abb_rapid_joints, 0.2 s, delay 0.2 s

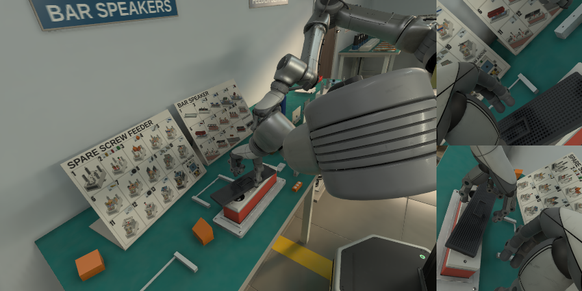R joints 105 44 -109 121 53 -32 69, 565 52 180, 0 0 -100, 58 81 0, 34, tips 14 26 134, 26 75 136, 7 75 135, -11 43 72. L joints 81 75 -107 130 29 -44 80, 583 224 108, 4 4 -100, -92 38 -2, 67, tips 12 -10 134, 26 -93 136, 7 -93 135, -11 -44 72. Torso joints 647. Base. Camera 354 772 565, 44 -75 -49, -89 -45 -11
T_ROB_R: MoveAbsJ [105.2,44.0,-109.1,120.8,52.6,-31.8,68.9], vmax, fine, tool0;
T_ROB_R: g_MoveTo 33.7;
T_ROB_R: Set_thumb [14.4,25.5,134.3];
T_ROB_R: Set_index [25.6,75.4,135.8];
T_ROB_R: Set_middle [6.7,75.4,135.3];
T_ROB_R: Set_ring [-11.0,43.4,71.5];
T_ROB_L: MoveAbsJ [81.3,74.8,-106.5,129.7,29.1,-44.0,80.2], vmax, fine, tool0;
T_ROB_L: g_MoveTo 66.8;
T_ROB_L: Set_thumb [11.9,-9.6,134.0];
T_ROB_L: Set_index [25.7,-92.6,135.5];
T_ROB_L: Set_middle [7.1,-92.6,135.1];
T_ROB_L: Set_ring [-10.8,-43.9,71.6];
Set_torso [647.1];
Set_base [0.0,0.0,0.0];

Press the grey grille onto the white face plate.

T_ROB_R: g_MoveTo 33.9;
T_ROB_R: Set_thumb [14.3,25.2,134.3];
T_ROB_R: Set_index [25.7,75.3,135.8];
T_ROB_R: Set_middle [6.7,75.3,135.3];
T_ROB_R: Set_ring [-11.1,43.4,71.7];
T_ROB_L: MoveAbsJ [81.0,75.3,-106.8,128.4,29.7,-40.9,77.9], vmax, fine, tool0;
T_ROB_L: g_MoveTo 67.8;
T_ROB_L: Set_thumb [12.0,-9.3,134.0];
T_ROB_L: Set_index [25.7,-92.3,135.5];
T_ROB_L: Set_middle [7.1,-92.8,135.2];
T_ROB_L: Set_ring [-10.8,-43.9,71.7];
Set_base [0.0,0.1,0.0];
